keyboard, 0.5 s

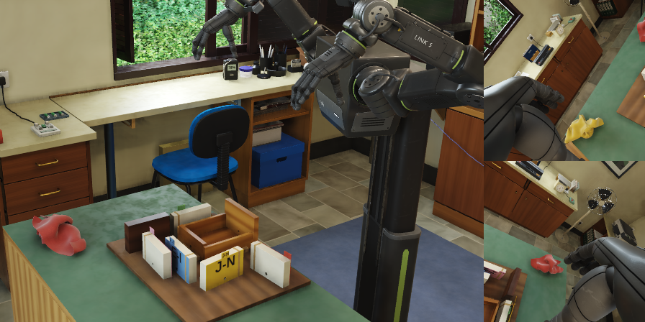R -54 409 1689, 1 100 0, -97 0 -26, 81, tips 13 -10 103, 18 88 105, 3 89 105, -11 89 102, -24 87 86. L 167 407 1307, 0 100 0, 97 0 25, 81, tips 13 10 103, 18 -89 104, 3 -90 105, -11 -90 102, -24 -88 86. Base. Camera 1835, 1 38 92, 100 -3 0

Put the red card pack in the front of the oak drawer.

R> d39 f110 s53 k6 q8 l2 x16 thumb 0 11 2 index 0 -8 1 middle 0 -5 0 ring 0 -7 0 little 0 -4 3
